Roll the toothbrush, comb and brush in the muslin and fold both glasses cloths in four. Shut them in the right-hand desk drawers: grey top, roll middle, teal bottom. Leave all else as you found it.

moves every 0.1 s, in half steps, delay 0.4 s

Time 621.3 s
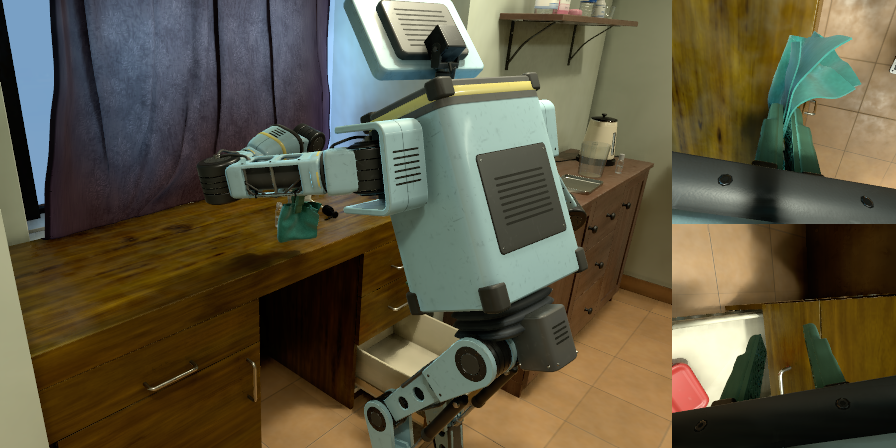C521 R571702632432570524440429537036e674624612 L478626601485597519563524426004e442582527

B500496497
B499496497
B499495497
B500495496
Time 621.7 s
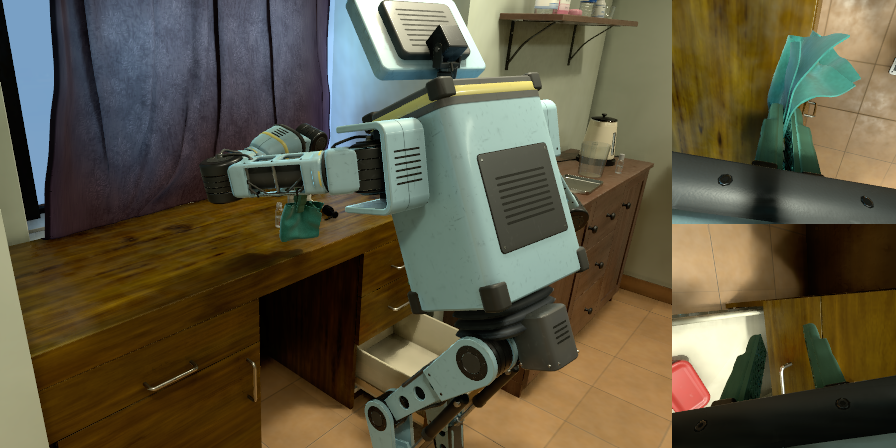C521 R573702633433570525440429538036e676624612 L480625602485597519562524426004e444582529

B500495496
B499495496
B499495496
B499494495
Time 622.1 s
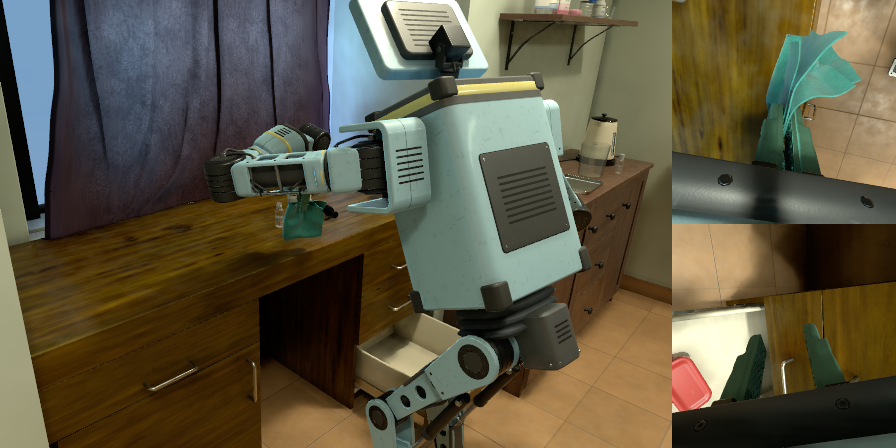C521 R575702634433570525441429538036e678624612 L482625604485597519562524425004e445582532

B500501501
B501507506
B501512510
hold
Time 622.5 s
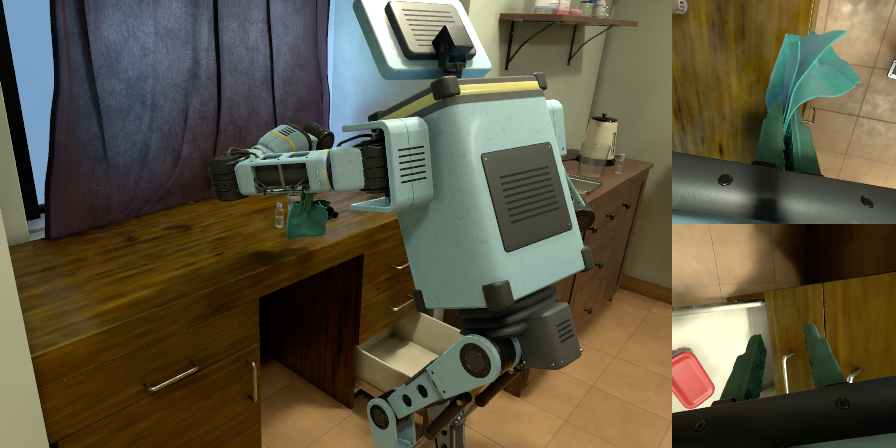C521 R578702635433570526441429539036e680624612 L484625606485597519561524425004e447582533

hold
hold
hold
hold
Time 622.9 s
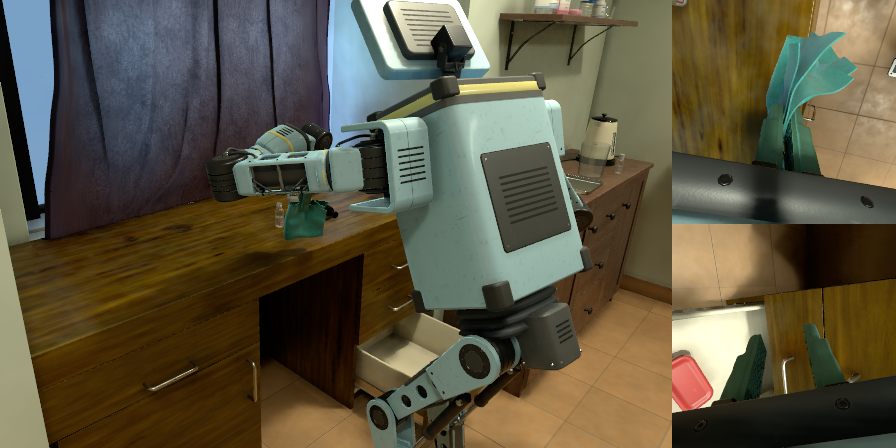C521 R573702633433570525440429538036e676624612 L480626602485597519562524426004e444582529

hold
hold
hold
hold
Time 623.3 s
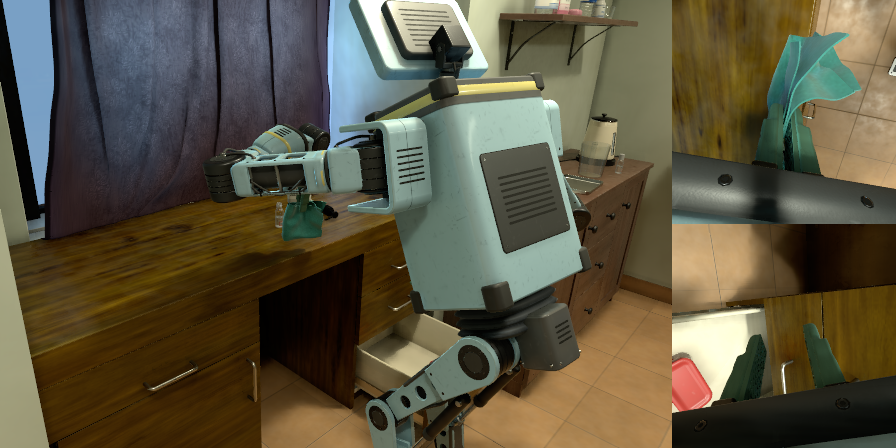C521 R573702633433570525440429538036e676624612 L480626602485597519562524426004e444582529

hold
hold
hold
hold
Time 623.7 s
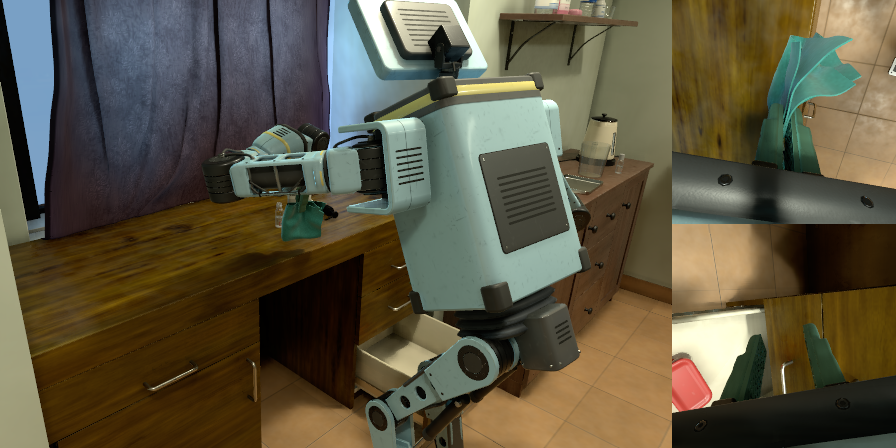C521 R573702633433570525440429538036e676624612 L480626602485597519562524426004e444582529

hold
hold
B500501501
B500503502
B501505504
